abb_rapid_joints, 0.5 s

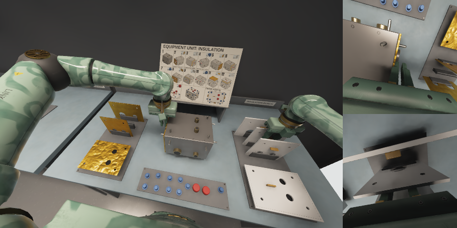R joints 59 53 -54 82 106 -113 -121, 504 -393 102, 0 0 -100, 0 -100 0, 31. L joints 103 27 -109 99 121 -88 95, 460 109 161, -1 0 -100, 0 100 0, 8. Torso joints 392. Base. Camera 128 14 575, 69 12 -71, 18 -98 0
T_ROB_R: MoveAbsJ [58.5,52.9,-54.1,82.3,105.6,-113.2,-120.9], vmax, fine, tool0;
T_ROB_R: g_MoveTo 30.9;
T_ROB_L: MoveAbsJ [102.8,27.1,-109.3,98.7,121.2,-87.7,95.2], vmax, fine, tool0;
T_ROB_L: g_MoveTo 7.6;
Set_torso [392.4];
Set_base [0.0,0.0,0.0];

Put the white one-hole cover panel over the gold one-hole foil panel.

T_ROB_R: MoveAbsJ [64.4,54.8,-55.0,85.3,113.3,-120.6,-114.9], vmax, fine, tool0;
T_ROB_R: g_MoveTo 21.3;
T_ROB_L: MoveAbsJ [105.1,30.8,-110.1,102.3,121.8,-93.0,88.0], vmax, fine, tool0;
T_ROB_L: g_MoveTo 8.8;
Set_base [0.3,-0.1,0.0];
